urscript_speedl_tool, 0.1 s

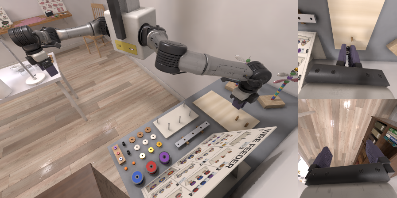R -557 363 601, 0 100 0, 79 0 -61, 94. L 366 521 422, 0 100 -1, 90 0 43, 11. Base. Camera 1450, -7 72 69, 100 10 0

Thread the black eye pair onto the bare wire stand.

speedl(in_tool([0.000, 0.000, 0.000, 0.00, 0.00, 0.00]), a=5) # right
rq_move(0) # right
speedl(in_tool([0.103, 0.147, -0.138, -0.01, 0.02, -0.23]), a=5) # left
rq_move(232) # left
set_base([0.000, 0.000, 0.00])
